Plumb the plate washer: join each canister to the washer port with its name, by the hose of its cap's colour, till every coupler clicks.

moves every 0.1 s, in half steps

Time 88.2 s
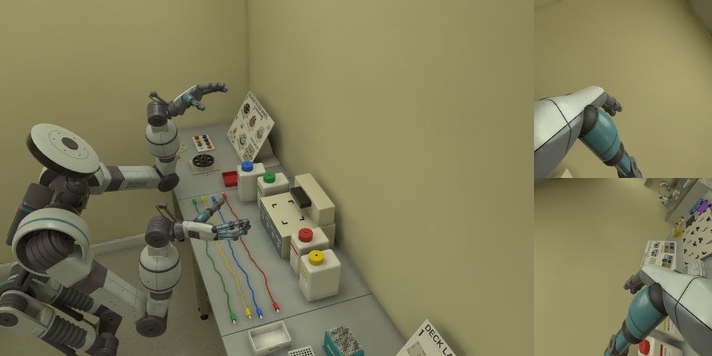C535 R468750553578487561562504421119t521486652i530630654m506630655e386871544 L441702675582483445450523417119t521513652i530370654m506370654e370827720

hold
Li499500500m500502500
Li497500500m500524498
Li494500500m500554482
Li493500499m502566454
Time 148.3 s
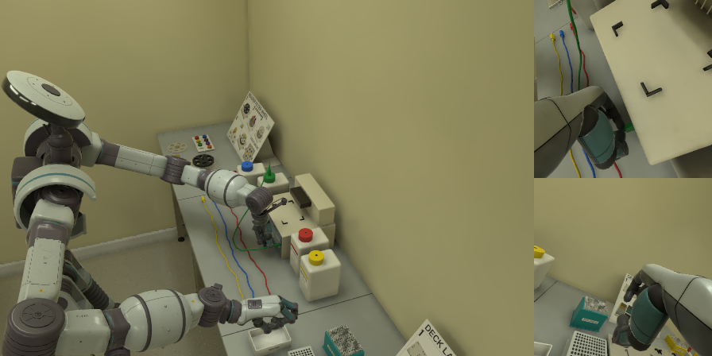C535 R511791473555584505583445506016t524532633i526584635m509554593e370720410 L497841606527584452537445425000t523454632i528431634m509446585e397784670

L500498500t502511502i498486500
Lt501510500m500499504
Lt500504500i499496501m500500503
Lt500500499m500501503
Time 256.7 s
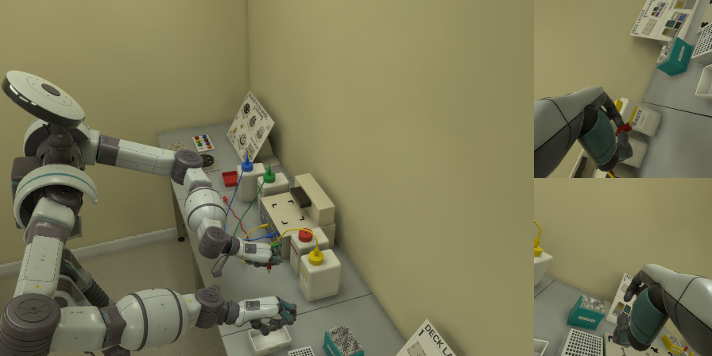C535 R510789470555584503583445506016t524533633i526584635m508554593e368716410 L498807553539580546408533521002t527459633i527429634m508444579e415763644

L502452525530520488500e495496529
L505454527532520488500e494498532
L509458528532520488500e499482535
L512462532530520488500
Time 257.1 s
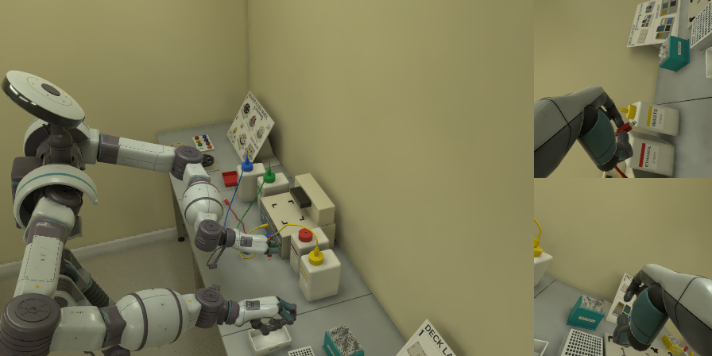C535 R510790470555584503583445506016t524533633i526584635m508554593e368716410 L500797559553565555416534541002t527459633i527429634m508444579e414762651

L519464535530520488500
L522470537530518488500
L529478542530518488500
L536486546532520488500e497452545
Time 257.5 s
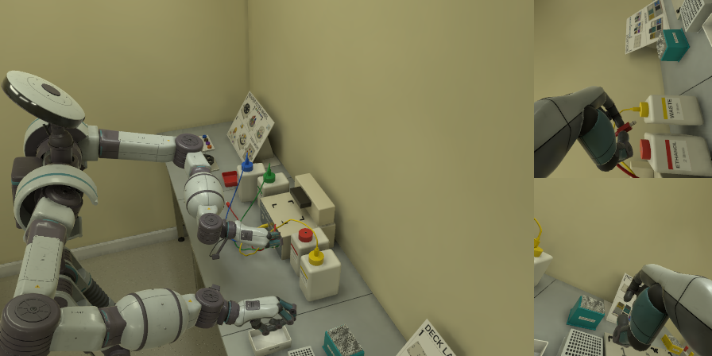C535 R510789470555584503583445506016t524533633i526584635m508554593e368716410 L505790567566546559426531560002t527459633i527429634m508444579e415753660

L543490549532520488500e494452546
L546492552529520489500e492456545
L550498554529520489500e490462544
L555496557530520488500e491464542
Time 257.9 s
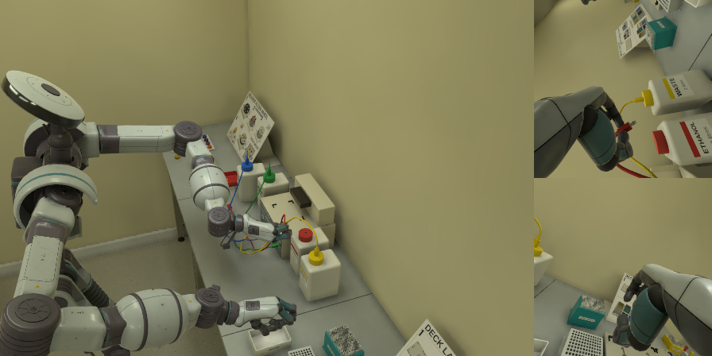C535 R510790470555584503583445506016t524533633i526584635m508554593e368716410 L515787578578527557438521575002t527459633i527429634m508444579e413743669

L563500558527520489500e490468535
L571504560524518491500t501482490i503515492e491476529
L569504552519514493500e494484517
L553508538512508497500e498494508
